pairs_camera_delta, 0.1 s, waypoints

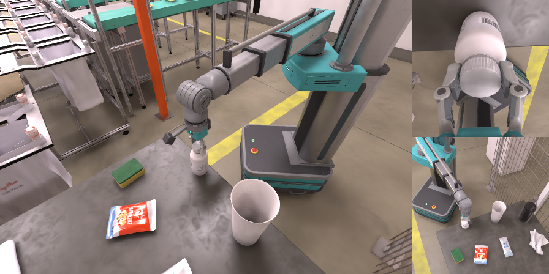R -24 36 645, 3 71 70, -64 -53 56, 36. Camera 593, -3 -71 -70

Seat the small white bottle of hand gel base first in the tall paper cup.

position x=-1 y=-28 z=-28 rotation rx=+0.1 ry=-0.1 rz=+0.1 grip=-34
